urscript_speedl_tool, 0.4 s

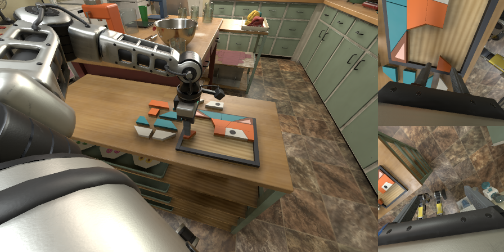R 460 122 113, 0 100 0, 78 0 -63, 110. L 2 372 360, 0 100 1, -24 1 -97, 47. Base. Head 39 46. Camera 436, 0 72 70, 100 0 0

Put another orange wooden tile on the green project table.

speedl(in_tool([0.000, 0.000, 0.000, 0.00, 0.00, 0.00]), a=5) # right
rq_move(0) # right
speedl(in_tool([-0.005, 0.014, 0.008, 0.00, 0.00, 0.00]), a=5) # left
rq_move(146) # left
set_base([0.000, 0.000, 0.000])
set_head([0.00, 0.00])
